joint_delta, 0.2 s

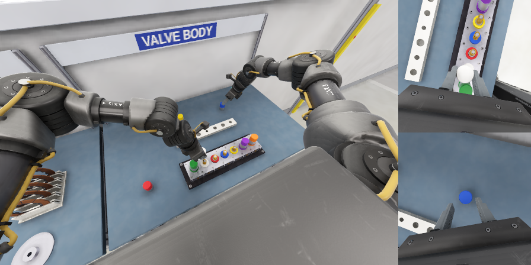R joints 88 49 -114 62 -43 16 -99, 663 -481 85, 35 21 -91, 50 -87 -1, 51. L joints 94 -10 -106 105 -51 -11 -67, 365 -160 138, 1 -41 -91, -100 -2 0, 35. Torso joints 825. Base. Camera 118 -32 652, 54 -26 -80, -43 -90 0

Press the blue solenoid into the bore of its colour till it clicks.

R494497499495506498499500 L489481496502500488501490 B500500500
